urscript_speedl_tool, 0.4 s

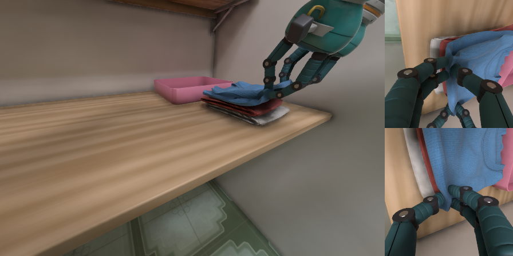R 270 58 387, -34 86 38, -48 -50 72, 2, tips 0 -13 147, 12 6 147, -12 7 148. L 182 60 300, -12 90 43, -52 -42 74, 0, tips 0 10 147, 12 -8 148, -12 -6 148. Base. Head 2 28. Camera 953, 0 47 88, 100 0 0

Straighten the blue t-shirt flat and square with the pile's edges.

speedl(in_tool([0.000, -0.005, -0.007, 0.07, -0.01, 0.00]), a=5) # right
rq_move(255) # right
set_thumb([0.000, 0.000, 0.000]) # right
set_index([0.000, 0.000, 0.000]) # right
set_middle([0.000, 0.000, 0.000]) # right
speedl(in_tool([-0.002, -0.005, -0.004, 0.03, 0.01, 0.00]), a=5) # left
rq_move(255) # left
set_thumb([0.000, 0.000, 0.000]) # left
set_index([0.000, 0.000, 0.000]) # left
set_middle([0.000, 0.000, 0.000]) # left
set_base([0.000, 0.000, 0.000])
set_head([0.00, 0.00])
